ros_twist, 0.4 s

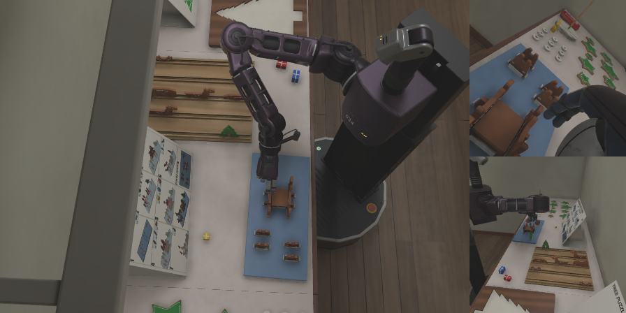R 390 -61 124, 1 2 -100, 66 75 2, 71, tips 13 -2 105, 20 81 105, 5 81 105, -8 34 55, -18 32 49. Base. Camera 766 240 1485, -22 -29 -93, -80 60 0

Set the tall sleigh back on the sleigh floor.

twist: {linear: {x: 0.011, y: -0.196, z: -0.083}, angular: {x: -0.01, y: -0.01, z: 0.02}}
gripper: {position: 0.071}
thumb: {thumb_x: 0.000, thumb_y: 0.000, thumb_z: 0.000}
index: {index_x: 0.000, index_y: 0.000, index_z: 0.000}
middle: {middle_x: 0.000, middle_y: 0.000, middle_z: 0.000}
ring: {ring_x: 0.000, ring_y: 0.000, ring_z: 0.000}
little: {little_x: 0.000, little_y: 0.000, little_z: 0.000}
cmd_vel: {linear: {x: 0.000, y: 0.000}, angular: {z: 0.000}}
